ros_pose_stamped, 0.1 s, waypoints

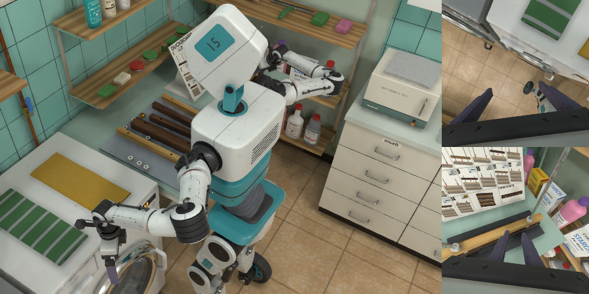R 346 -680 940, 55 -29 -79, -47 -89 0, 34. L 150 517 947, 0 0 -100, 64 -77 -1, 128. Base. Camera -519 990 2254, 38 -60 -71, -82 -57 5
right_pose: {position: {x: 0.3460, y: -0.6799, z: 0.9399}, orientation: {x: 0.917, y: -0.227, z: 0.318, w: 0.078}}
right_gripper: {position: 0.0342}
left_pose: {position: {x: 0.1496, y: 0.5174, z: 0.9467}, orientation: {x: -0.939, y: -0.343, z: 0.002, w: 0.003}}
left_gripper: {position: 0.1280}
base: {forward: 0.0000, left: 0.0000, turn_left: 0.000}

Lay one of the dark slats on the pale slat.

right_pose: {position: {x: 0.3351, y: -0.6120, z: 0.9385}, orientation: {x: 0.923, y: -0.213, z: 0.312, w: 0.069}}
left_pose: {position: {x: 0.1495, y: 0.5173, z: 0.9469}, orientation: {x: -0.941, y: -0.338, z: 0.002, w: 0.002}}
base: {forward: -0.0001, left: 0.0000, turn_left: 0.000}
